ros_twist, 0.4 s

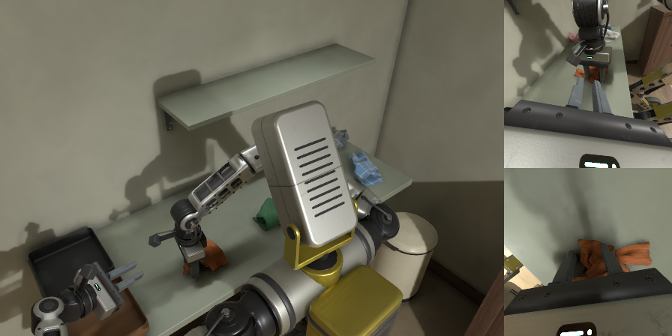R 374 115 16, 7 -1 -100, 97 -22 7, 46. L 353 275 141, 20 -94 -28, -91 -8 -40, 17. Base. Camera -303 468 917, 61 -52 -60, -65 -76 0

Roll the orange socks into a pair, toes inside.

right_twist: {linear: {x: 0.003, y: 0.000, z: -0.002}, angular: {x: 0.00, y: 0.00, z: 0.00}}
right_gripper: {position: 0.042}
left_twist: {linear: {x: 0.000, y: 0.000, z: 0.000}, angular: {x: 0.00, y: 0.00, z: 0.00}}
left_gripper: {position: 0.017}
cmd_vel: {linear: {x: 0.000, y: 0.000}, angular: {z: 0.000}}
